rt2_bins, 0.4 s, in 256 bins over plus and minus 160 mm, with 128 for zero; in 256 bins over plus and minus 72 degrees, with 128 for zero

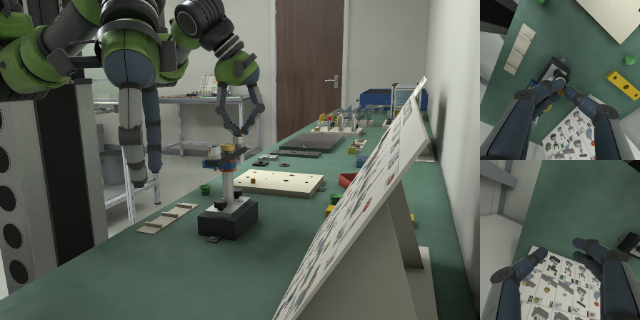R 442 -348 212, 0 0 -100, -50 87 0, 38, tips 0 -28 145, 12 27 147, -12 27 147. L 392 40 196, 0 -4 -100, 87 50 -2, 2, tips 0 15 145, 12 -2 146, -12 -6 146. Base. Camera 711 -693 313, -39 89 -23, 92 39 -3

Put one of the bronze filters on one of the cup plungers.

0 128 128 128 128 128 128 178 128 128 128 128 128 128 128 128 128 128 128 128 128 128 128 241 128 132 129 128 124 129 128 123 129 128 128 128
